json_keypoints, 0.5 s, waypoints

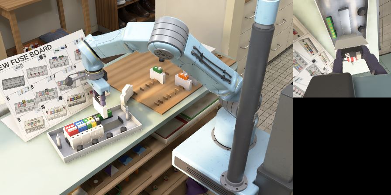R 470 304 156, 0 0 -100, -97 24 0, 43. Base. Camera -423 960 948, 56 -58 -59, -72 -69 -1
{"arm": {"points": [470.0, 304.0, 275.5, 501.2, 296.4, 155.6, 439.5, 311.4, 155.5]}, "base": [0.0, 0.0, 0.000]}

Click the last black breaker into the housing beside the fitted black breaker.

{"arm": {"points": [470.1, 304.3, 248.6, 496.7, 298.3, 128.7, 444.0, 311.0, 128.6]}, "base": [0.0, 0.1, 0.000]}
